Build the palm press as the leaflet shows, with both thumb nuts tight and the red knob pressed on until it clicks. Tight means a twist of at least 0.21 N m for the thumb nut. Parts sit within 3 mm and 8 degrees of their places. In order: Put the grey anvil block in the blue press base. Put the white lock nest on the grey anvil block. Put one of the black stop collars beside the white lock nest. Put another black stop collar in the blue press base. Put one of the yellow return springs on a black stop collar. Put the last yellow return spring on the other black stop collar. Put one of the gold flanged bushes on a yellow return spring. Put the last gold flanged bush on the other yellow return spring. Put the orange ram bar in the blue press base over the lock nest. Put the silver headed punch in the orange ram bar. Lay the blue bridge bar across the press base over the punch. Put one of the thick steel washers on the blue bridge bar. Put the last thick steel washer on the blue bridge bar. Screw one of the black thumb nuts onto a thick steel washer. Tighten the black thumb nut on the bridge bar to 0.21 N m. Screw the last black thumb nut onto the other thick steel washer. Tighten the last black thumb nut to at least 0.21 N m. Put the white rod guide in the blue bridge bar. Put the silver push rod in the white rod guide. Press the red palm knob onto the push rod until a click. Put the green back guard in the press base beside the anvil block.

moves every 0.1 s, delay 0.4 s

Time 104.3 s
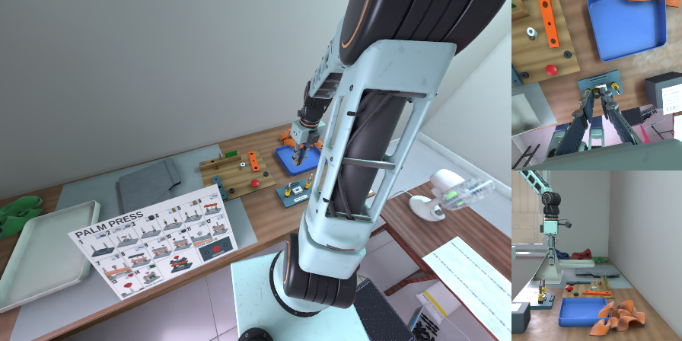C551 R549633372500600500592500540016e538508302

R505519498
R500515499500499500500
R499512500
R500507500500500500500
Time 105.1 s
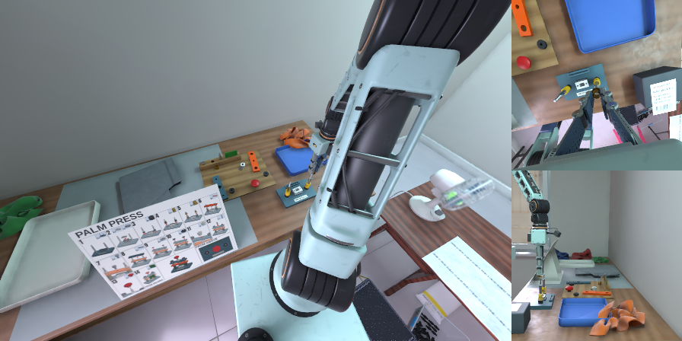C551 R568642368500600500591500541016e545511308

R500501500
R500503500
R500505499
R500505499
R499505499
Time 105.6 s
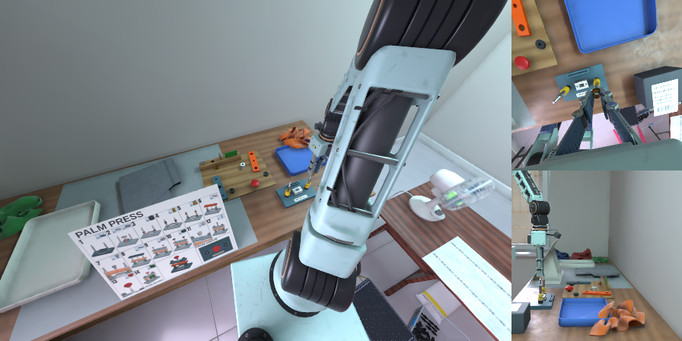C551 R568644368500600500591500541016e545512308

R499506500
R499506501
R500505500
R500505500
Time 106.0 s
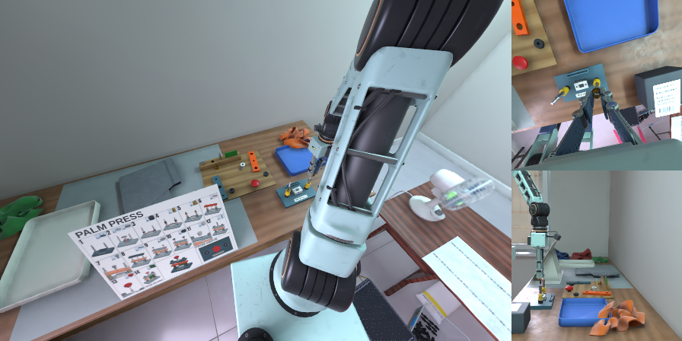C551 R568646368500600500591500541016e545512309

R501506500
R501506500
R501505500
R500504500
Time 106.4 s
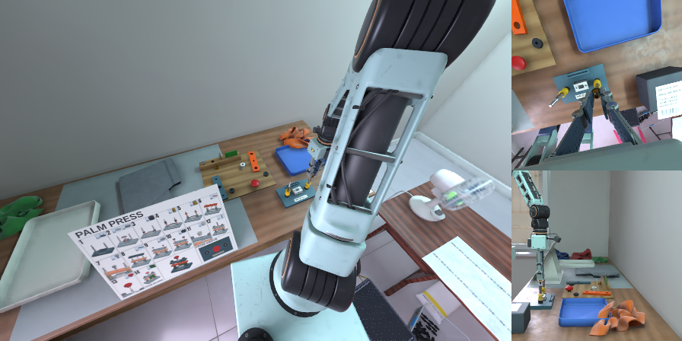C551 R567648368500600499591500541016e546513311

R499503500
R499502500
R500502499
R501502499
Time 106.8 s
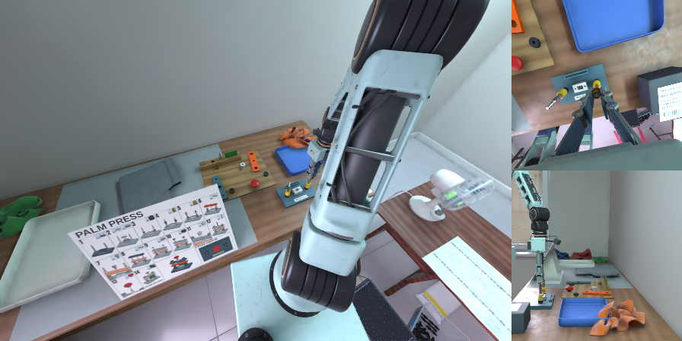C551 R568651368500600500591500541016e546514312

R501502500
R500502500
hold
R500502499
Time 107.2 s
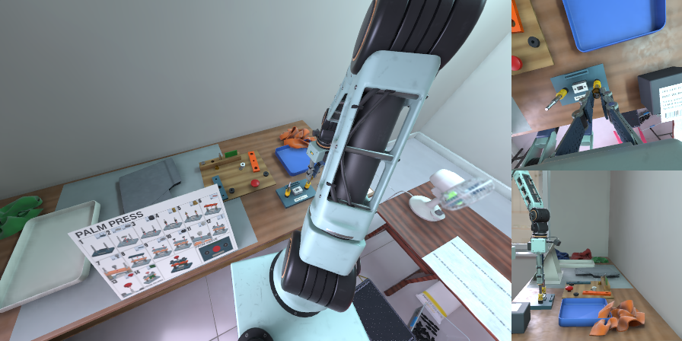C551 R568652368500600500591500541016e546515313

R500503499
R500505499
R499506499
R499505499
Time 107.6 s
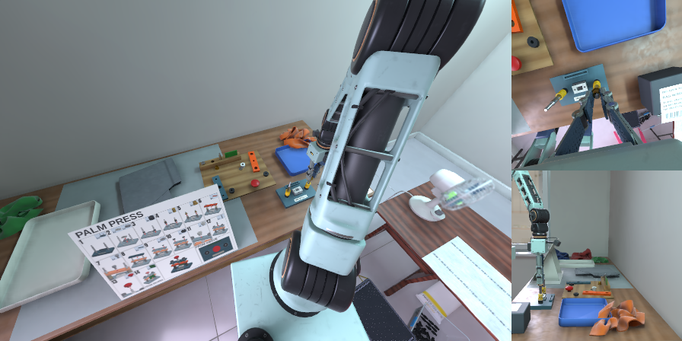C551 R568653368500600500591500541016e547515313

R500505499
R500506499
R500506499
R500506499
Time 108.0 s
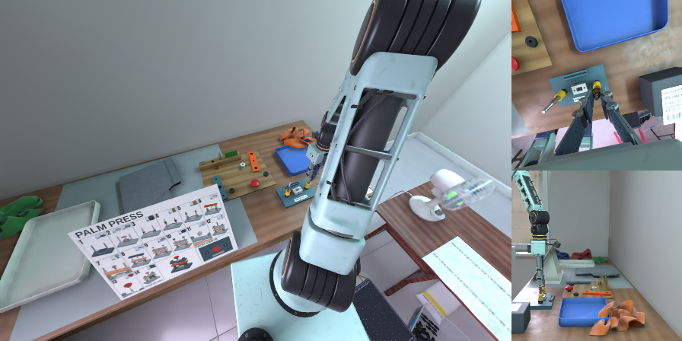C551 R568654368500600500591500541016e547516314

R500506499
R501506499
R501506499
R501505499
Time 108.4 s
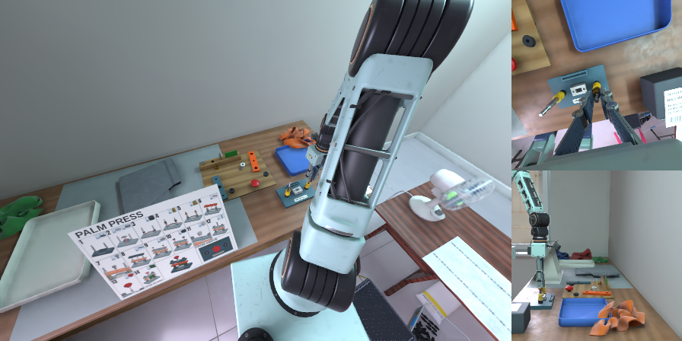C551 R568657368500600500591500541016e547517315

R501505499
R501505499
R500504499
R500502499
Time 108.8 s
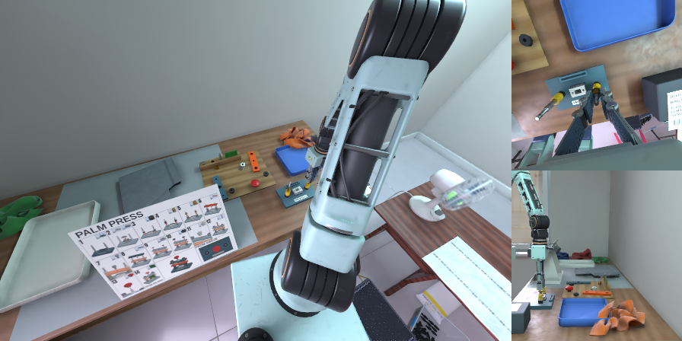C551 R568659368500600500591500541016e548518317

R500502499
R501503499
R501503499
R500502499
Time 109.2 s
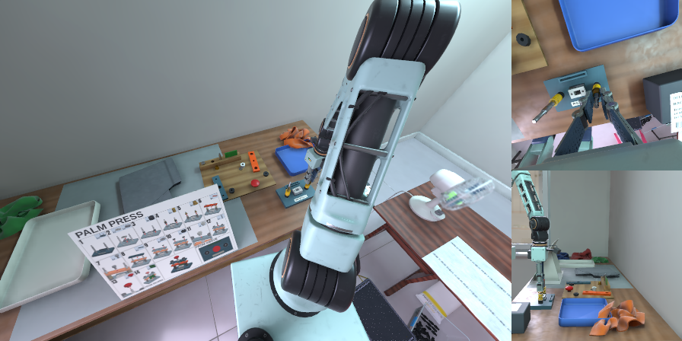C551 R568661368500600500591500541016e548519318

R500502499
hold
R501502500
hold
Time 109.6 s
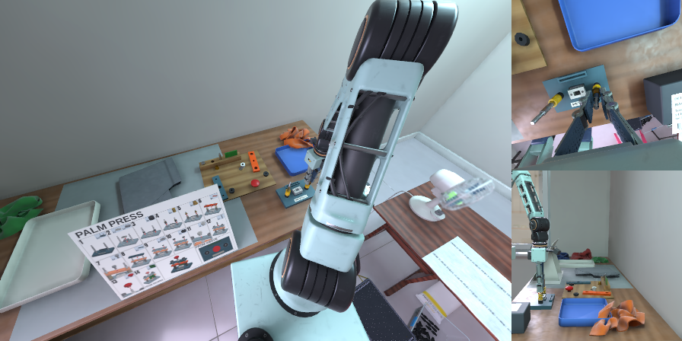C551 R568662368500600500591500541016e549519319

R500500500
hold
hold
hold
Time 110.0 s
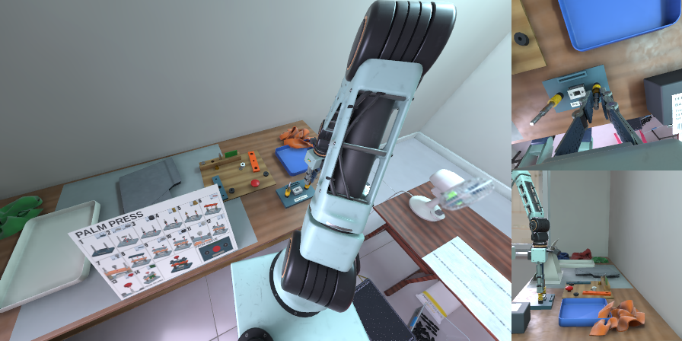C551 R568662368500600500591500541016e549520319

hold
hold
R500500500500500500515
R500500500500500500512
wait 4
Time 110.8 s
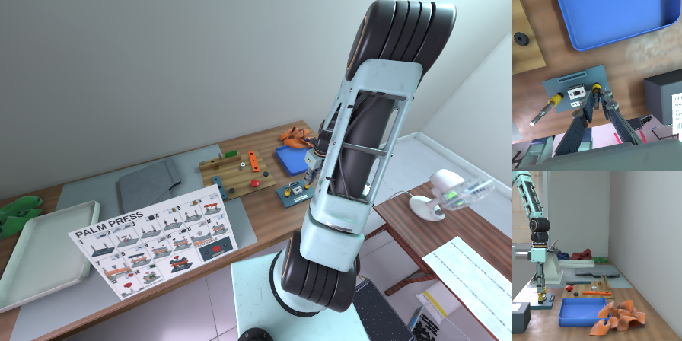C551 R568662368500600500591500541020e549520319

R500496500
R500490500
R500481500
R500473500
R500462500
R500455501
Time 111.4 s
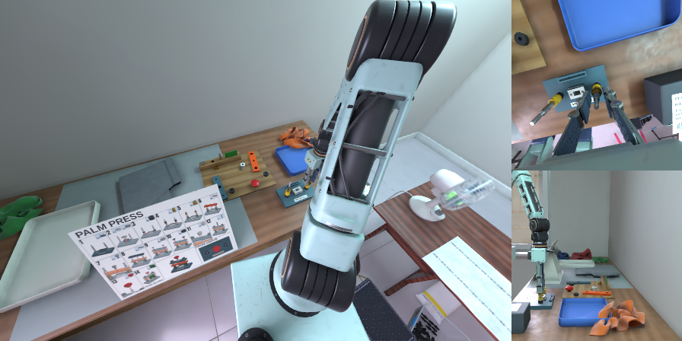C551 R568662368500600499591500541029e548519319

R495452502
R488456503
R475468506
R463481510
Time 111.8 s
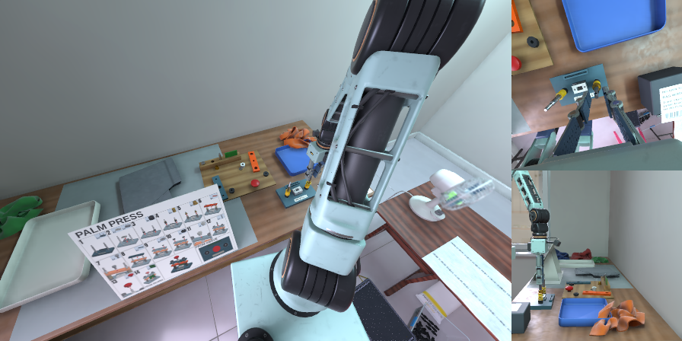C551 R568652368500600500591500541029e546514311

R454492513
R453501514
R452504514
R454505513
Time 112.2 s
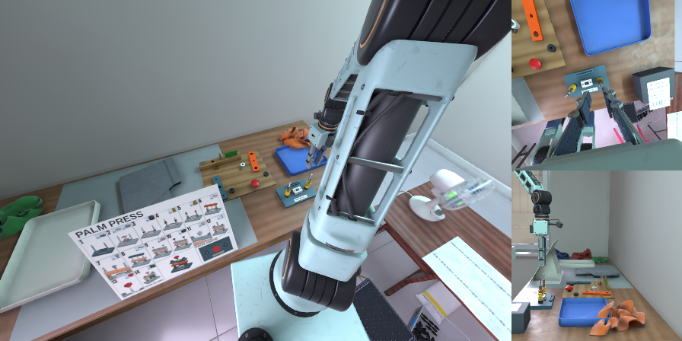C551 R562632369500600500591500541029e541508301

R453505514
R453505515
R454505515500501501500
R454505514
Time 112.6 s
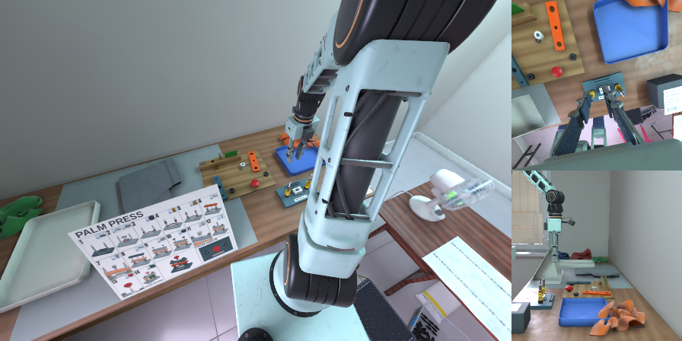C551 R542630375500600499591500541029e535508303

R455506513
R455506512501500500500
R455506513
R454505514
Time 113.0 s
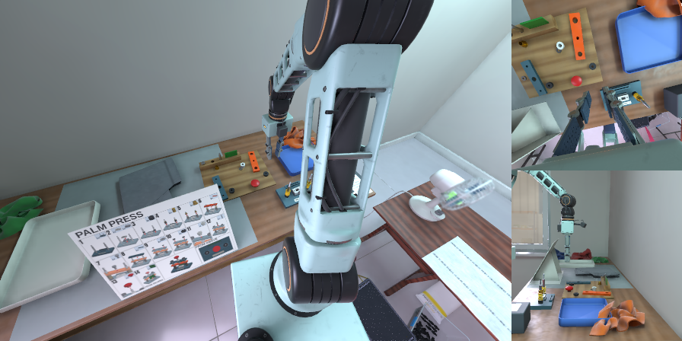C551 R521632381500600499592500540029e528511309

R454504514
R455504512
R454504512501501501500
R453504513
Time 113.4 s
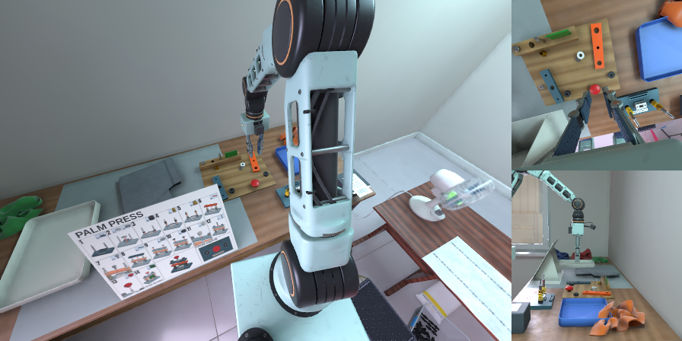C551 R502635386501600499592500540029e520516316

R452506514
R455510513500500500500
R457517512
R461525511
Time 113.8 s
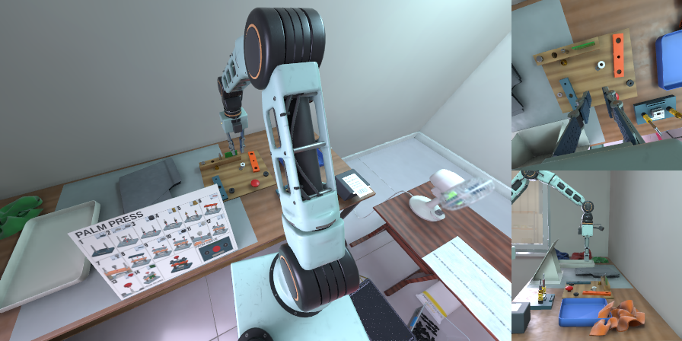C551 R481637392500600499592500539029e511522322

R472532509
R483537508501501501500
R490536505
R495531502
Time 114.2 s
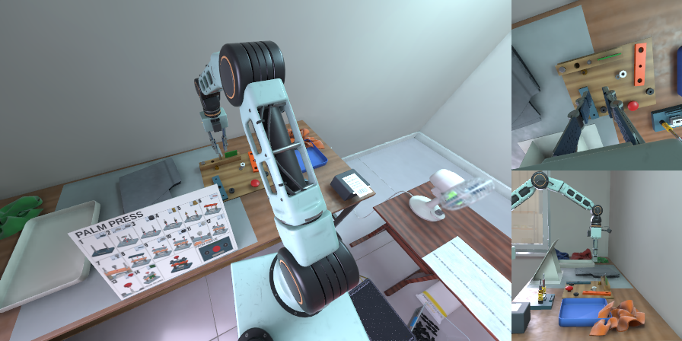C551 R461641397501600499592500539029e499534329

R499525500
R501521500
R500516500
R500512499
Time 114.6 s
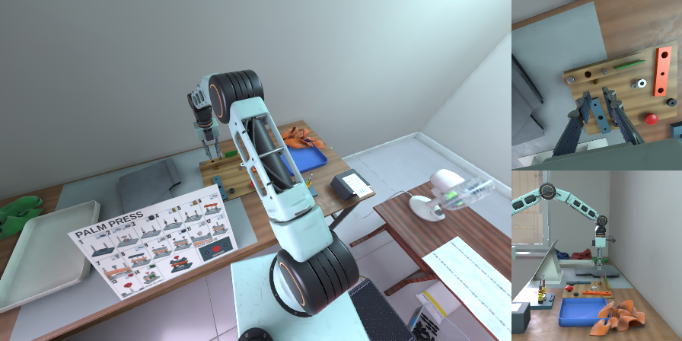C551 R452656400501600499593500538029e492546334

R500507500
R500503500
hold
hold
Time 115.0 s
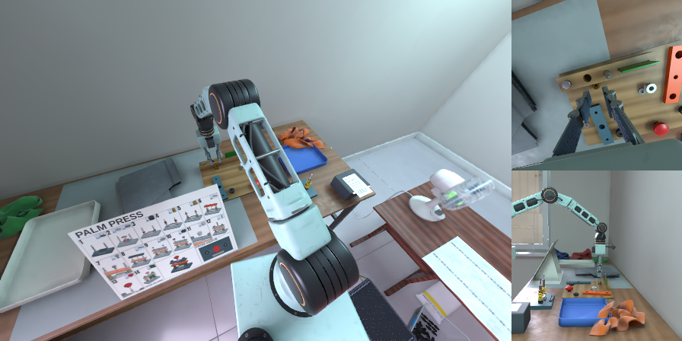C551 R451666400500600499593500538029e491551336

hold
R500502500
R499505500
R499508500
R500511500
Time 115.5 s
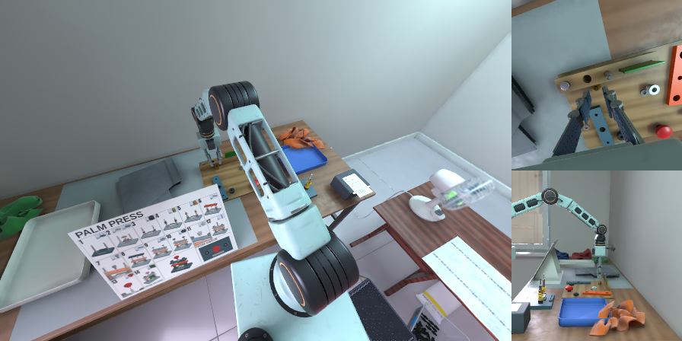C551 R451668400500600500593500538029e491552337

R500513501
R500512502
R499510501
R500508500
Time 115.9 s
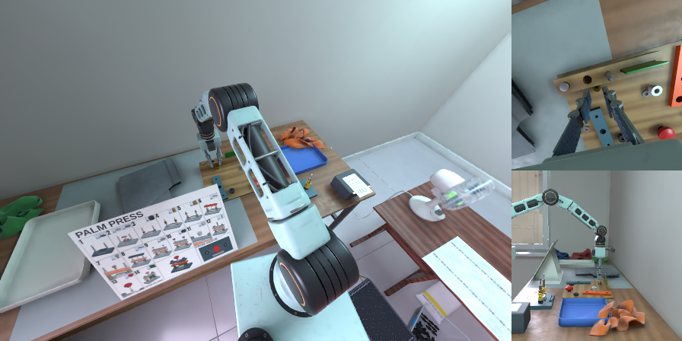C551 R451670400500600500593500538029e490553337

R500506500
R500504501
R499503501
hold
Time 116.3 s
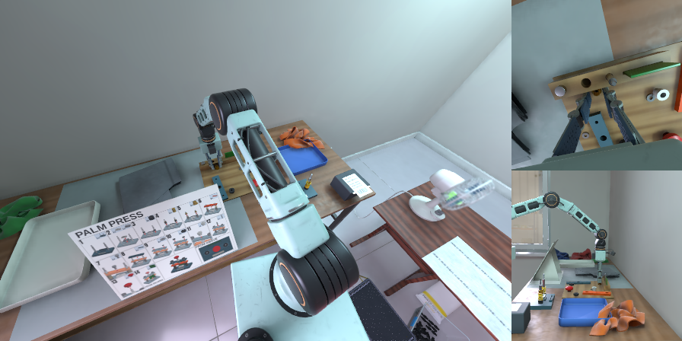C551 R451675400500600500593500538029e490556338

hold
hold
R500500500500500500471
hold
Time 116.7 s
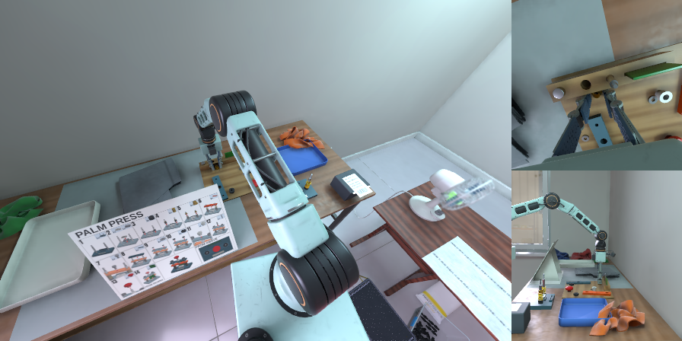C551 R451677401500600500593500538029e489558339

hold
hold
hold
hold
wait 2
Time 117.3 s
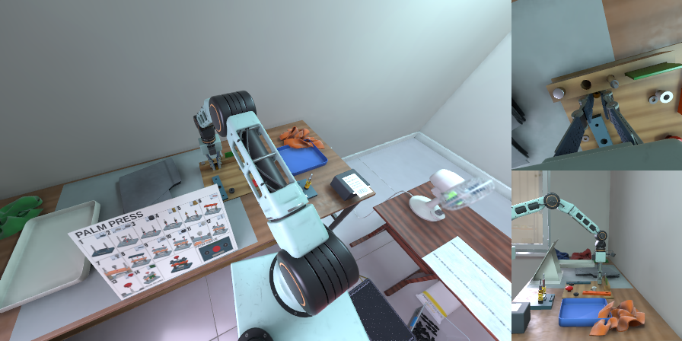C551 R451677401500600500593500538017e489558339

R501499498
R502498497
R501496498
R500493500
R499484500
R500473500
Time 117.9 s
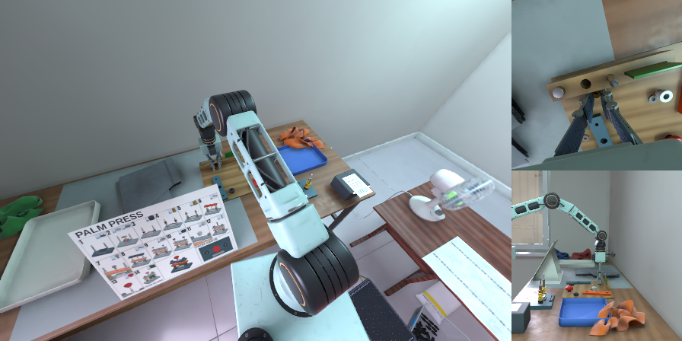C551 R451677400500600500593500538016e489558339

R501462500
R501455500
R505451497
R512454492
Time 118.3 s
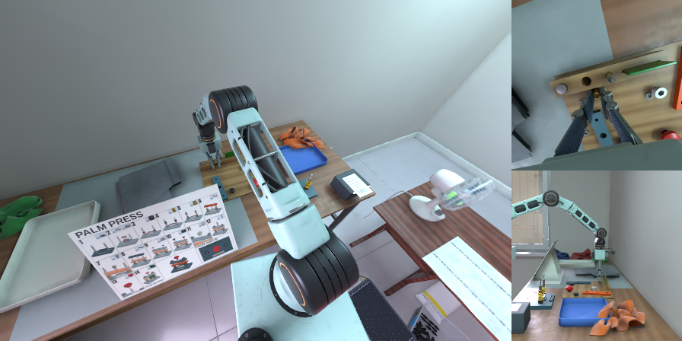C551 R451671400500600500593500538016e490555337

R522461488
R531469484
R538479482
R542485480499499499500
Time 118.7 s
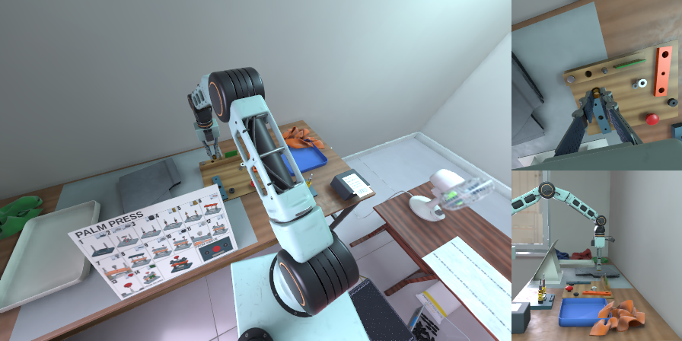C551 R453652399500600500593500538016e493544333

R544491479
R544494479
R545495479
R545495479
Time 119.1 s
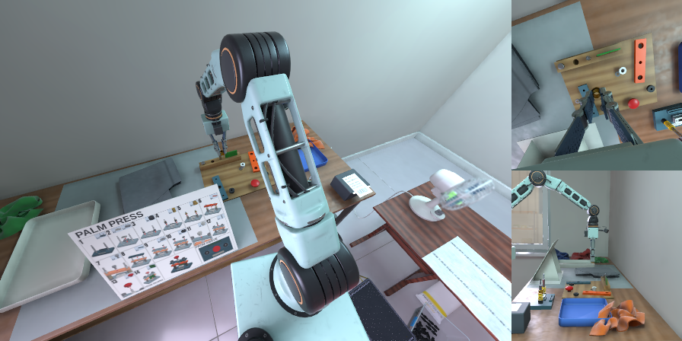C551 R465640393500600501593500538016e502529325

R545496478
R544496478499499500500
R544496478
R545497477
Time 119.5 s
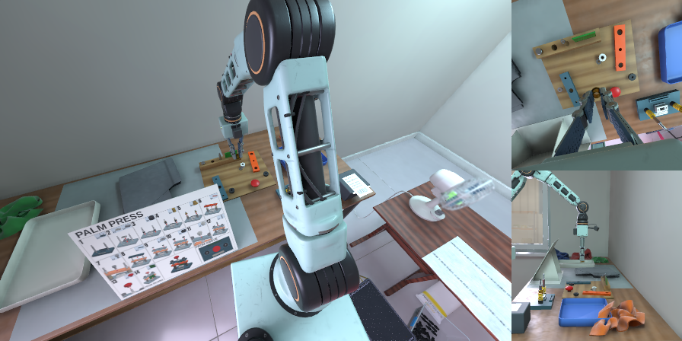C551 R486637383500600500592500539016e512518317

R546496476
R544494478
R544494479
R544495479
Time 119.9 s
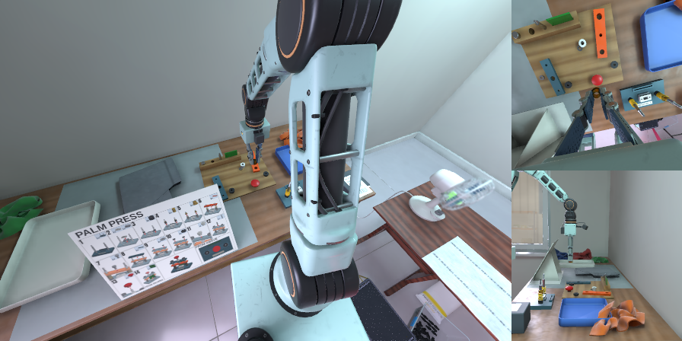C551 R506635373500600500592500540016e522511307

R543497479500499499500
R539500481
R530508486
R521515491
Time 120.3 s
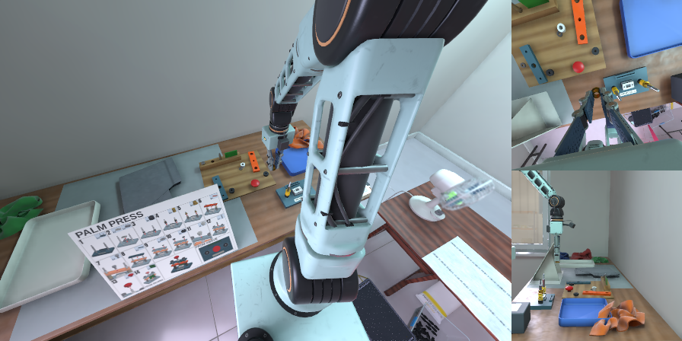C551 R523633365499600500592501540016e529506298

R512520495
R505520498
R501516499
R500511500
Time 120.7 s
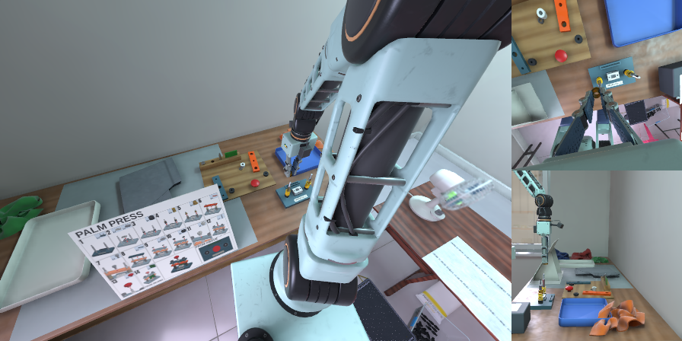C551 R541635357500600500591500541016e533504292

R500507500
R500504500
hold
hold
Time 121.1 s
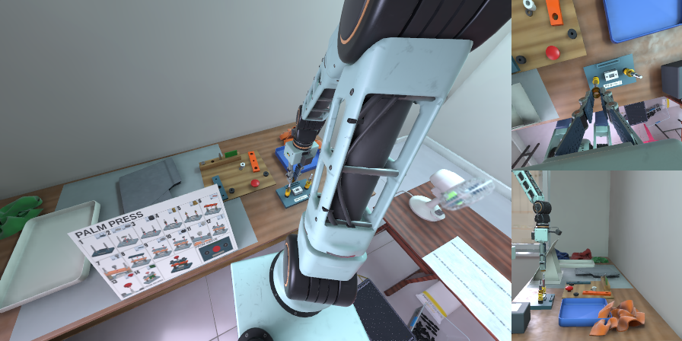C551 R543642356500600500591500541016e534505297

hold
R499500501
R498500501
R498502501
R499504500
R500505500
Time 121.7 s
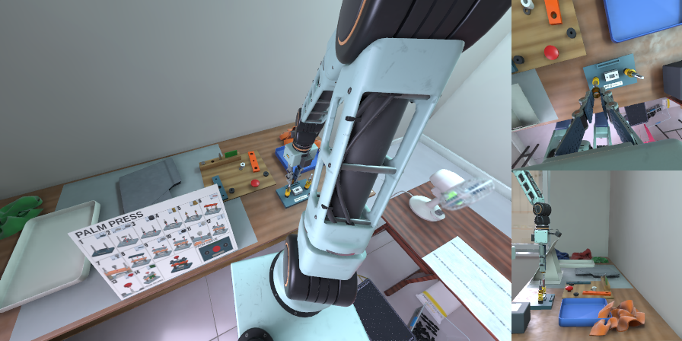C551 R543644356500600500591500541016e534506299

R500505499
R500506500
R500506500
R500505500
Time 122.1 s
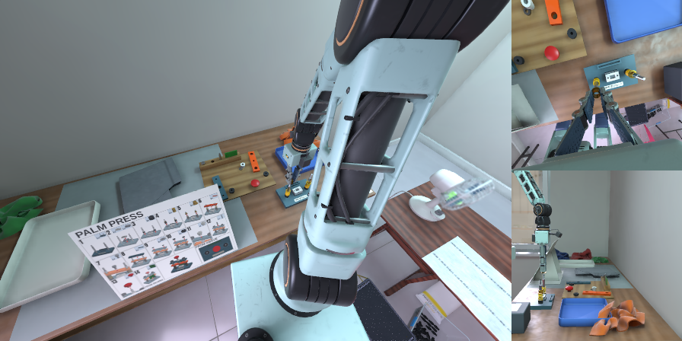C551 R543645356500600500591500541016e534506300

R500505500
R500505500
R500506501
R500505500
